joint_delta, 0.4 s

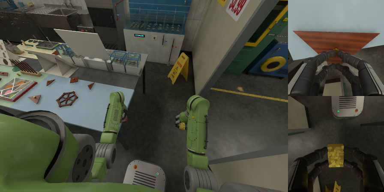R joints -5 -29 67 78 114 155 29, 422 -169 992, 1 0 -100, 1 100 0, 32, tips 18 -24 146, 18 24 146, -18 24 145, -18 -24 145. L joints 12 -29 65 63 137 121 -65, 428 278 894, 0 4 -100, 98 -20 0, 1, tips 18 9 147, 18 -8 147, -18 -7 148, -18 7 147. Torso joints 814. Base. Camera 105 18 1653, 59 15 -79, 24 -97 0

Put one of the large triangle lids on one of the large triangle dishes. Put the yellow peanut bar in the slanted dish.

R500500500500500500500485t500517494i501474490m501474490r501527488 L512507495494517501489528t500514500i500486500m500485499r500516499
